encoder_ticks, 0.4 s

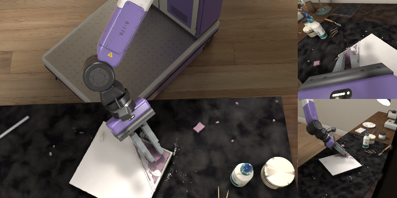R joints -119 97 123 111 152 59 -108, 448 614 45, 7 72 -69, 99 -10 0, 20. Torso joints 354. Camera 617 820 1017, -25 -30 -92, -69 72 -5
699,3147,3447,3314,3772,2721,821,20,354

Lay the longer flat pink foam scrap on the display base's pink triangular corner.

699,3141,3449,3309,3776,2719,822,14,354
